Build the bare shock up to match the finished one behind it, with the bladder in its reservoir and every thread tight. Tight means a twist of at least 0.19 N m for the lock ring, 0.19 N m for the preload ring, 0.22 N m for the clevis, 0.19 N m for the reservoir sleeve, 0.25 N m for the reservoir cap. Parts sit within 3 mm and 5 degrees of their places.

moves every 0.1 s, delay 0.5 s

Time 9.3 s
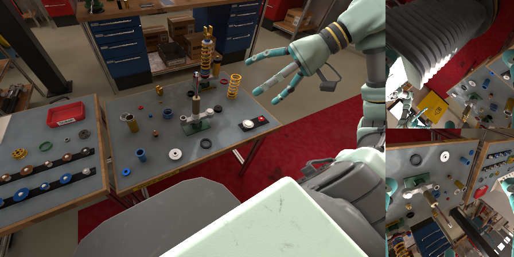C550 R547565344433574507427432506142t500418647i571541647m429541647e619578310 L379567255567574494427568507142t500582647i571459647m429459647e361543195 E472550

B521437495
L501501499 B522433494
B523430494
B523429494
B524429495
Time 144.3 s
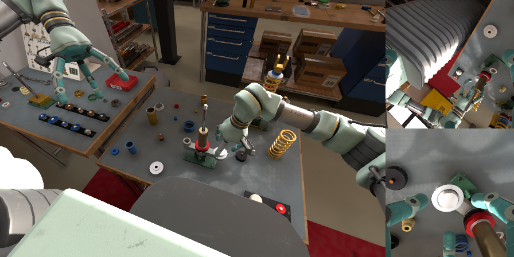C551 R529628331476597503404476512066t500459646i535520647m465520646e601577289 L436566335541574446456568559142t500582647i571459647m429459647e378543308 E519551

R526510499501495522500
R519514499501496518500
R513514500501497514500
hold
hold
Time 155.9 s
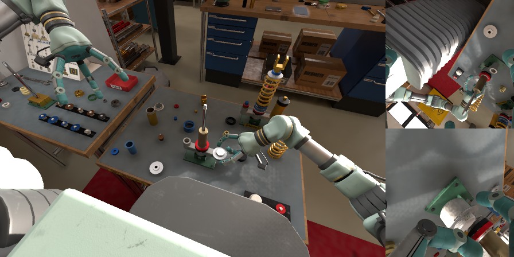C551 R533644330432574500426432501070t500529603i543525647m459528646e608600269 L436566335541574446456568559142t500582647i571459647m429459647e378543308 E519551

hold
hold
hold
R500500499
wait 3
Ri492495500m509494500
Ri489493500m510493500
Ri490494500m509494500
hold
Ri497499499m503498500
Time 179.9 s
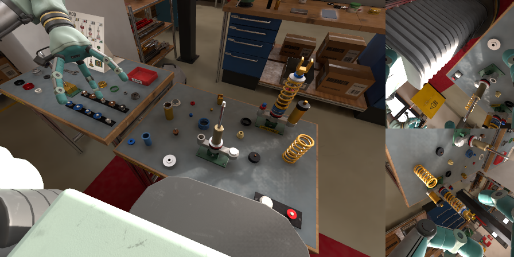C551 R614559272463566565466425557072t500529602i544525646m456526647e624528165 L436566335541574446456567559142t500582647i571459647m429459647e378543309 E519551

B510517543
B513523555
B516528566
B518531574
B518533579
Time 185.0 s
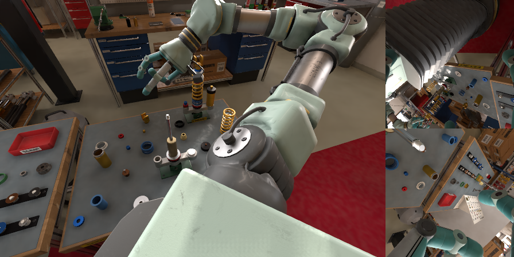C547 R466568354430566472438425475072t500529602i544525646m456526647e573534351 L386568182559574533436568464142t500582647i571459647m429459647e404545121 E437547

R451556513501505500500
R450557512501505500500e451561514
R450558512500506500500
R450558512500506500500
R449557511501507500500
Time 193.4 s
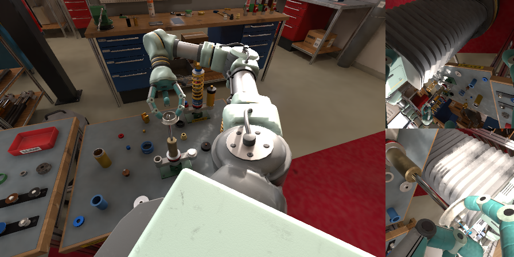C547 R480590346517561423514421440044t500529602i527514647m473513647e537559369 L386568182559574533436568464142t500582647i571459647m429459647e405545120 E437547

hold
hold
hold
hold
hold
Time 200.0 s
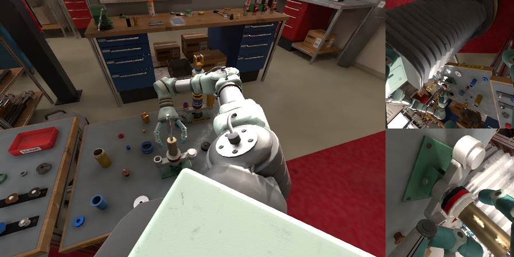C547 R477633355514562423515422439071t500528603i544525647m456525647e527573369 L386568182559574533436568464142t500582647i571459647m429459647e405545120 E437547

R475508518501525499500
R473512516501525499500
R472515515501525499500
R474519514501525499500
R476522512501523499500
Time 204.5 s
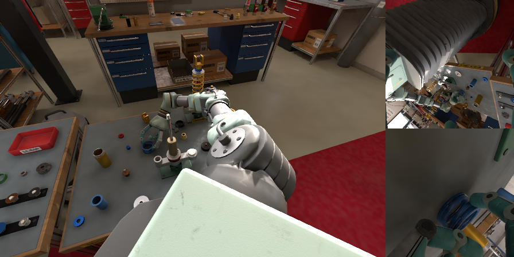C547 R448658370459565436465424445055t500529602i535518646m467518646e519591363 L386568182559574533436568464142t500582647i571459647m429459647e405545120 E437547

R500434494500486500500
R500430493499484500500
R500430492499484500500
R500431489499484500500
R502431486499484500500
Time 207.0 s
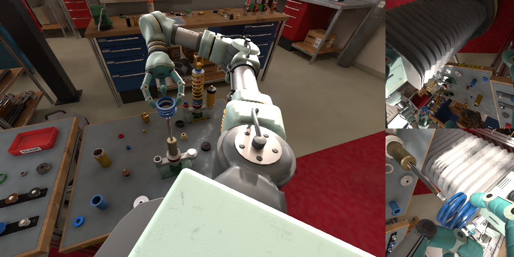C547 R479578347516564425514423437054t500529603i535518646m467516646e536553369 L386568182559574533436568464142t500582647i571459647m429459647e405545120 E437547

R501554500
R501543500
R501527500
hold
hold
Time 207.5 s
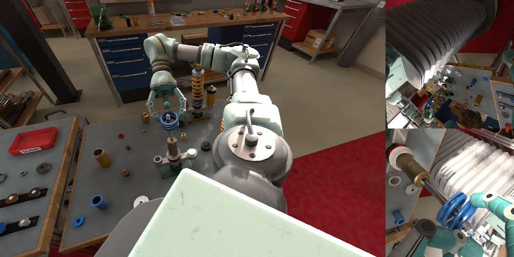C547 R479595347516564425514423438054t500529603i535518646m467516646e537558369 L386568182559574533436568464142t500582647i571459647m429459647e405545120 E437547

hold
hold
R500506501499500500500
R500513502498500500500
R499522502
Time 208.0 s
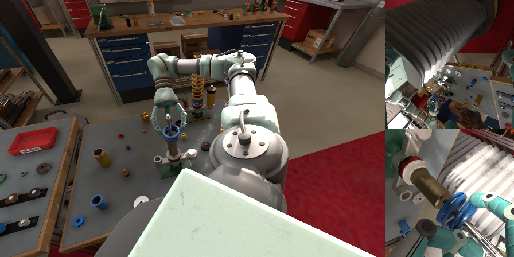C547 R479606347516564425514423438054t500529602i535518646m467516646e537561369 L386568182559574533436568464142t500582647i571459647m429459647e405545120 E437547

R500528501498500500500
R501532500
R501534499e493507500
R501532499
R501529499
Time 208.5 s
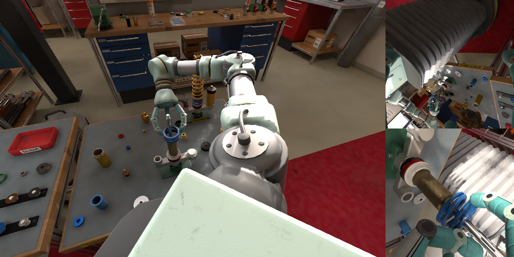C547 R479609348516563424514422439054t500529602i535518646m467516646e536562369 L386568182559574533436568464142t500582647i571459647m429459647e405545120 E437547

R501523499
R501518499
R500511499
R500506499
hold
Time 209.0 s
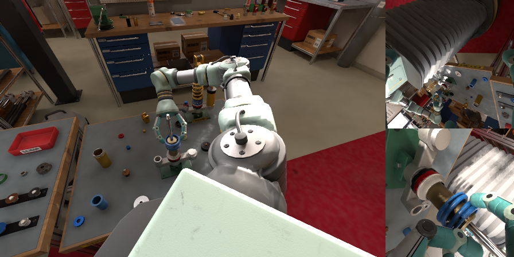C547 R479621348516562423514421440054t500528603i535518646m467516646e533566369 L386568182559574533436568464142t500582647i571459647m429459647e405545120 E437547

hold
R501500499
hold
hold
R501502498499500500500
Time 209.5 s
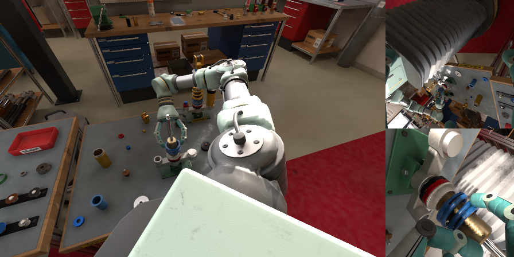C547 R479626347516562423514422439054t500529602i535518646m467516646e532567369 L386568182559574533436568464142t500582647i571459647m429459647e405545120 E437547

R501504497
R501506497
R501507497499500501500
R501508498
R501508499
R501508499500500500500
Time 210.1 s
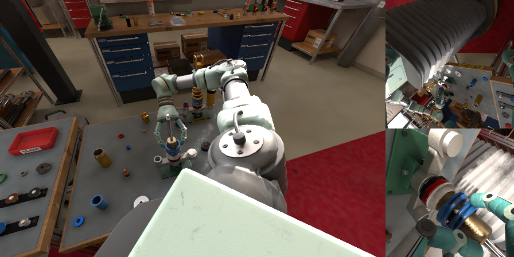C547 R479626347516562423514421440054t500529602i535518646m467516646e532567369 L386568182559574533436568464142t500582647i571459647m429459647e405545120 E437547

R501508500
R501507500
R500507500
R500506499
R500506499
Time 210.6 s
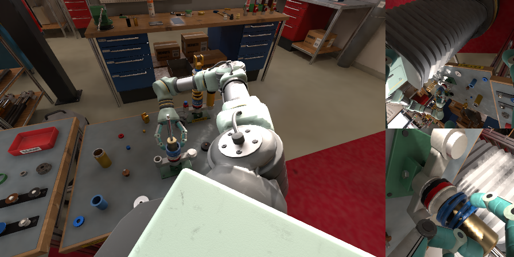C547 R479629346516561422514421441054t500529602i535518646m467516646e532569369 L386568182559574533436568464142t500582647i571459647m429459647e405545120 E437547

hold
hold
hold
hold
Ri512507500m488507500
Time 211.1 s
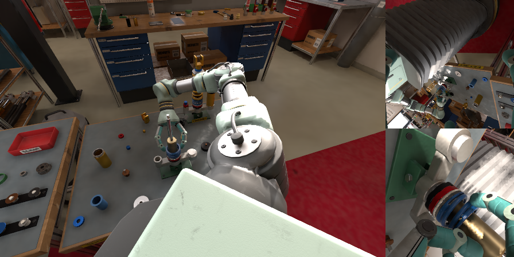C547 R479631347516561422514421441054t500528603i535518646m467516646e531570369 L386568182559574533436568464142t500582647i571459647m429459647e405545120 E437547

Ri513508501m487507501
Ri514508501m486508501
R501501499i507504500m491506500
Ri499501499m499503499
Ri496499499m502501499
hold
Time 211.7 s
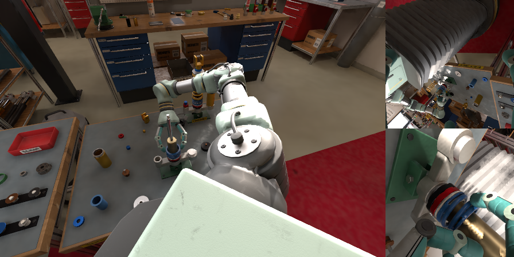C547 R479632347516561422514421441056t500529603i536519646m466517646e531570369 L386568182559574533436568464142t500582647i571459647m429459647e405545120 E437547

Ri498499500
Rm501500500
hold
hold
R499500507
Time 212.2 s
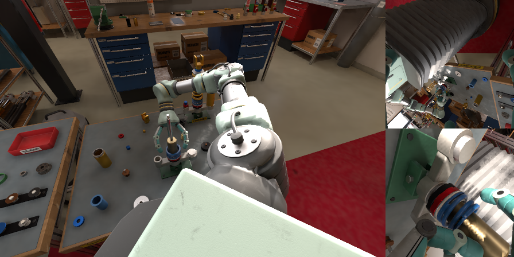C547 R479632346516561422514421441073t500529602i545526646m455526646e531570369 L386568182559574533436568464142t500582647i571459647m429459647e405545120 E437547

R497498515
R494494529
R493490537
R492487540502500500500
R491483535504500501500
R488470525509501502500
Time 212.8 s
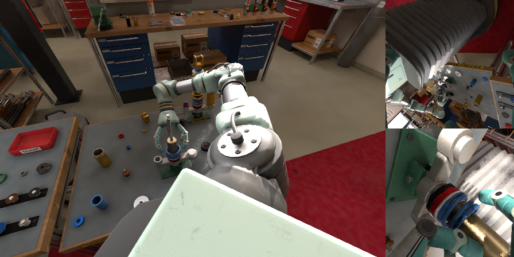C547 R479632347516561422514421441072t500529602i544525647m456526646e530570369 L386568182559574533436568464142t500582647i571459647m429459647e405545120 E437547

R485456515514501503500
R482442505519502504500
R481434498523502504500
R482429493524502504500
R484428490525503504500
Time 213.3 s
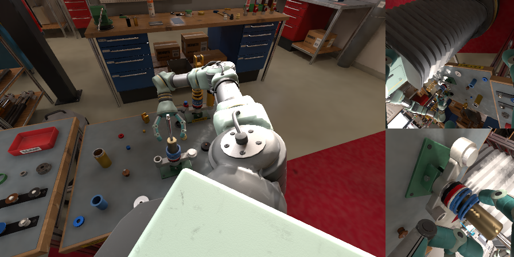C547 R476627361516563424514422439071t500529603i544525647m456526646e523567370 L386568182559574533436568464142t500582647i571459647m429459647e405545120 E437547

R487426489524503504500
R489425486524503504500
R493424483524502504500
R498425479524502504500
R505428476524502504500
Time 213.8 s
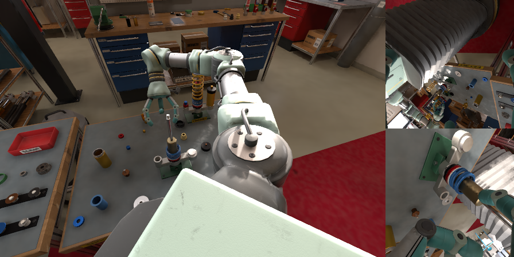C547 R468605363511581442516442421071t500529603i544525647m456526646e528556370 L386568181559574533436568464142t500582647i571459647m429459647e405545120 E437547

R512434475523502503500e500457494
R519448476520502503500e508459492
R524465478517502502500e515466492
R524486483513501501500e518480494
R521501488509501501500
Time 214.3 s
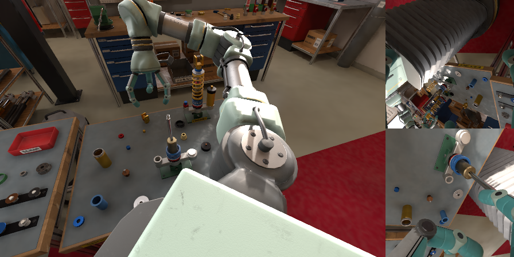C547 R465576358504596472516471405072t500529602i544525647m456526646e528544370 L386568182559574533436568464142t500582647i571459647m429459647e405545120 E437547

R514507493
hold
R503504499501500500500
hold
hold
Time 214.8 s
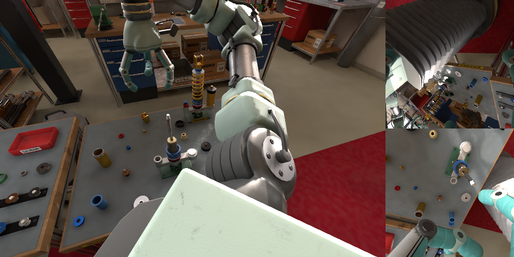C547 R471560351500600497514497401072t500529602i544525647m456526646e533533368 L386568182559574533436568464142t500582647i571459647m429459647e405545120 E437547

hold
hold
B500500496
B500500489
B500501481
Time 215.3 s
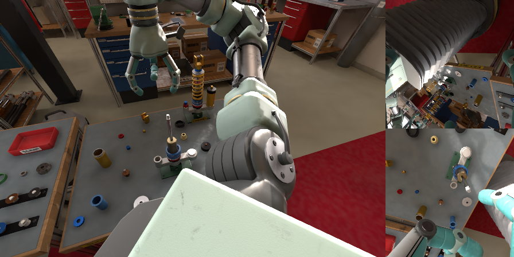C547 R474561350500600500513500401071t500528603i544525647m456526646e535534367 L386568182559574533436568464142t500582647i571459647m429459647e405545120 E437547

B500501473
B500502464
B501502456
B501502449
B501502442
B500503436
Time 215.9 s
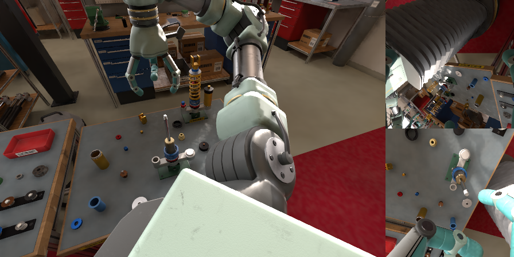C547 R474562350500600500513500401071t500529603i544525647m456526646e536534367 L386568182559574533436568464142t500582647i571459647m429459647e403545121 E437547

B501503430
B501503425
B501503420
B501504416
B501504413
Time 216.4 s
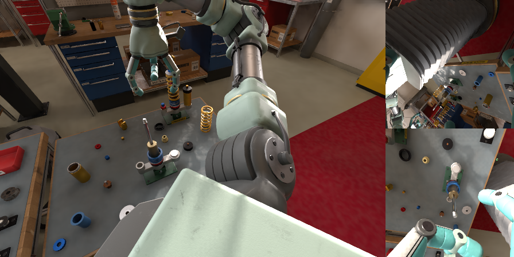C547 R474561350500600500513500401072t500529602i544525647m456526646e535534368 L386568182559574533436568464142t500582647i571459647m429459647e405545120 E437547

B501504411
B501503409
B501503408
B501504408
B501504410
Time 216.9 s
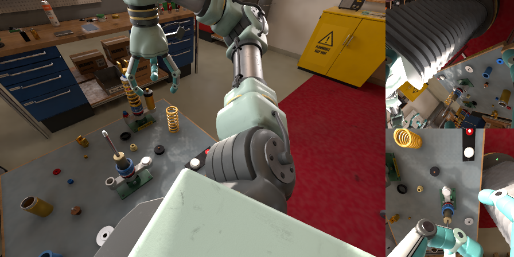C547 R474562350500600500513500401071t500529603i544525647m456526646e539534366 L386568182559574533436568464142t500582647i571459647m429459647e401545123 E437547

B501504411
B501503414
B501503417
B501503421
B501503425
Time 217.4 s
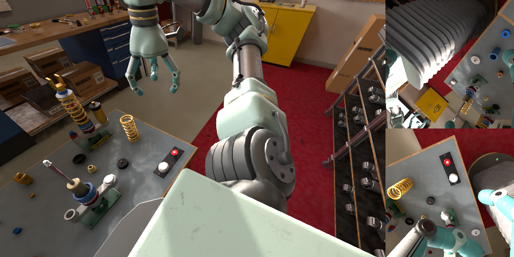C547 R474562350500600500513500401071t500528603i544525647m456526646e539534366 L386568182559574533436568464142t500582647i571459647m429459647e401545123 E437547

B500503431
B500503437
B500503443
B501502450
B501502458
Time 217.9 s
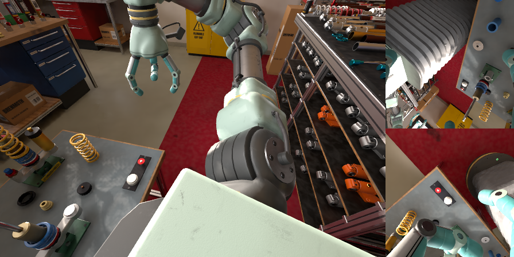C547 R474562350500600500513500401072t500529602i544525647m456526646e535534367 L386568182559574533436568464142t500582647i571459647m429459647e405545120 E437547

B501501466
B500501473
B500501482
B500501490
hold
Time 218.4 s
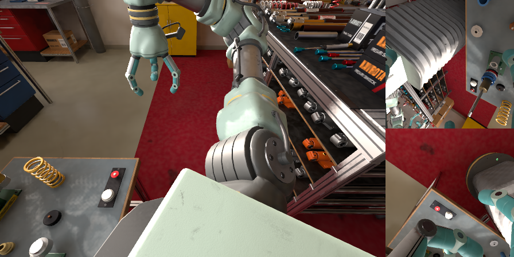C547 R474561350500600500513500401072t500529602i544525647m456526646e534534368 L386568182559574533436568464142t500582647i571459647m429459647e404545120 E437547

hold
hold
hold
hold
hold
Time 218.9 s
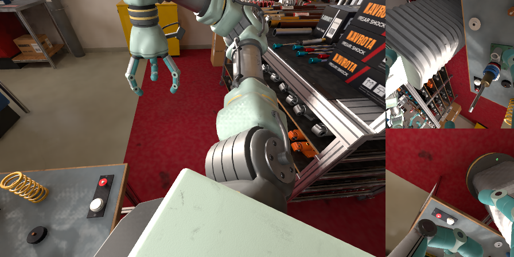C547 R474561350500600500513500401071t500529603i544525647m456526646e535534367 L386568182559574533436568464142t500582647i571459647m429459647e404545120 E437547

E502500
E514500
E537500
E568500
E599499
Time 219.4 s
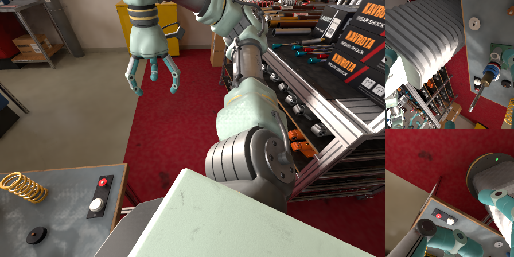C547 R474562350500600500513500401071t500529603i544525647m456526646e535534367 L386568182559574533436568464142t500582647i571459647m429459647e405545120 E437547

E627499
E650499
E666499
E675499
E676499
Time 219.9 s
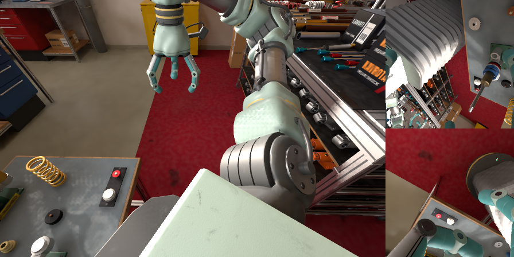C547 R499562352500600500492500400072t500529602i544525647m456526646e563534357 L378568206565574520430568478142t500582647i571459647m429459647e384545142 E449547

E668499
E653499
E631499
E604499
E571499
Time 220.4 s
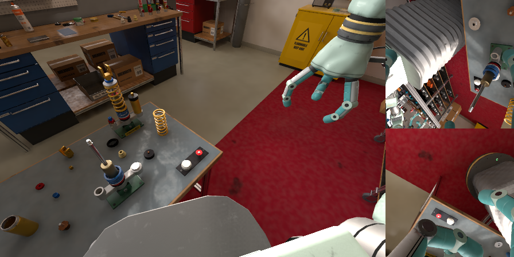C547 R581562321500600500428500431071t500529603i544525647m456526646e631534282 L393568292561574472433568531142t500582647i571459647m429459647e355545241 E491546

hold
hold
hold
hold
hold
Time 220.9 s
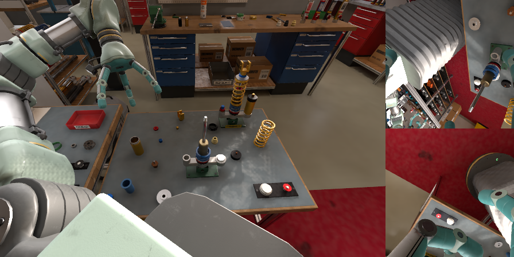C546 R621562244500600500400500495071t500528603i544525647m456526646e633534182 L460568346528574438470568567142t500582647i571459647m429459647e398545332 E532546

hold
hold
L503505501500498500500t500492500i493504500m507504500
L508511505500494500500t500488500i489506500m511506500
L518523511500488500500t500489500i490506500m510506500
L527534518500483500500t500492500i491505500m509505500
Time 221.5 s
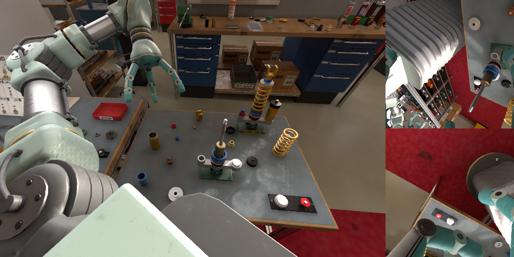C546 R622562233500600500400500504071t500529603i544525647m456526646e628534169 L472568349522574436476568570142t500582647i571459647m429459647e408545341 E538546

L534545524500478500500t500494500i490506500m510506500
L539551528500476500500t500495500i490506500m510506500
L541554530501474500500t500494500i491505500m509505500
L543554531501473499500t500493500i490506500m510506500
L543554531501473499500t500492500i490506500m510506500
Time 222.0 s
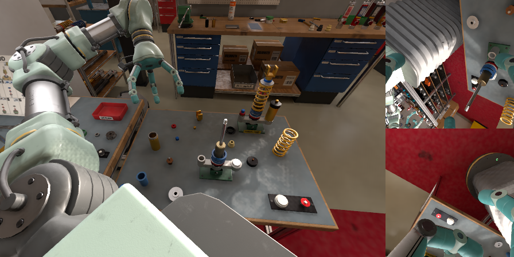C546 R622562233500600500400500504072t500529602i544525647m456526646e628534170 L475572351526574438471568568123t500570647i560465647m440465647e409547342 E538546

L543554530501473499500t500492500i490506500m510506500
L543553530501473500500t500492500i490506500m510506500
L542552530501472500500t500491500i489506500m511506500
L542551532501472500500t500492500i489506500m511506500
L542551533501472499500t500489500i489506500m511506500e523520509
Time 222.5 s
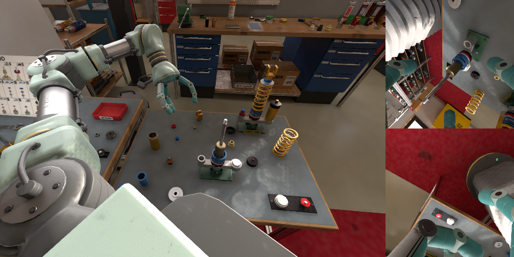C546 R622562233500600500400500504071t500529603i544525647m456526646e628534169 L490591362544574449451567556094t500560647i546474647m454474647e413555345 E538546

L543552533501473499500t500488500i495503500m505503500
L543553532501473500500t500488500i496503500m504503500
L542555532501473500500t500487500
L541556532501473500500t500495498i491505497m509505497
L539555531501474500500t500497500i499500500m501500500
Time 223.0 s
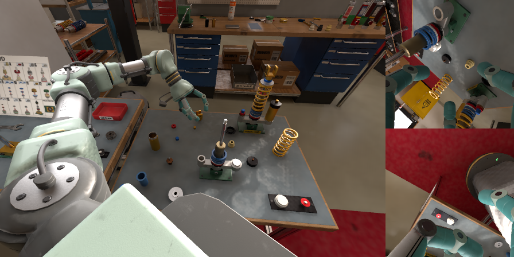C546 R622562233500600500400500504071t500528603i544525647m456526646e628534169 L507611375559574467435567535061t500547647i530483647m470483647e420563348 E538546

L536551528501475500500t500498500i501499500m499499500
L529542521501480500500
L521532514501485500500
L512519507501491500500
L505510503
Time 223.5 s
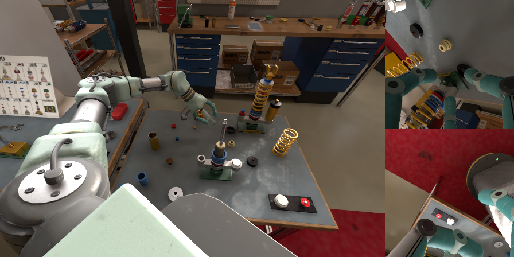C546 R622562233500600500400500504072t500529602i544525647m456526646e628534169 L524631388566574490427567511037t500530646i522488646m478488646e432573351 E538546

hold
hold
hold
hold
Lt500490500i509495500m491495500
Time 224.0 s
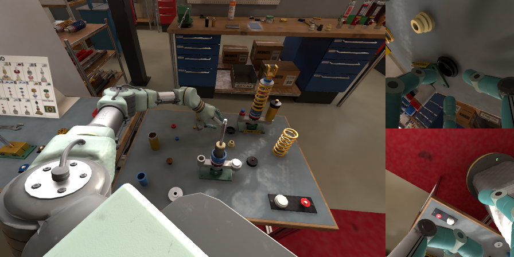C546 R621562232500600500400500504072t500529602i544525647m456526646e628534169 L533645396567574505426567494040t500528647i524486647m476486647e440579352 E538546

Lt500488499i510494501m490494501
Lt500480492i510494501m490494501
Lt500477487i511494500m489494500
Lt500478485i510494499m490494499
Lt500482485i508495499m492495499
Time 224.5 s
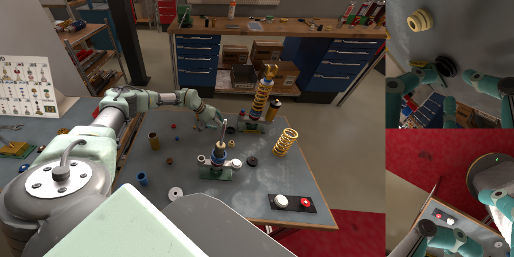C546 R622562232500600500400500504071t500529603i544525647m456526646e628534169 L533646396567574506426567494041t500528647i525486647m475486647e441580352 E538546

Lt500485486
Lt500487488i502499500m498499500
Lt500488485
Lt500488484
Lt500491488
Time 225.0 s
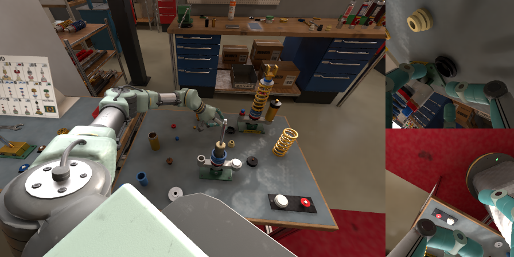C546 R622562232500600500400500504071t500529603i544525647m456526646e628534169 L534646396567574506426567494049t500496632i541477647m459477647e441580352 E538546

Lt500495491
Lt500498494
hold
L501501499t500501498
L506505500t500501498
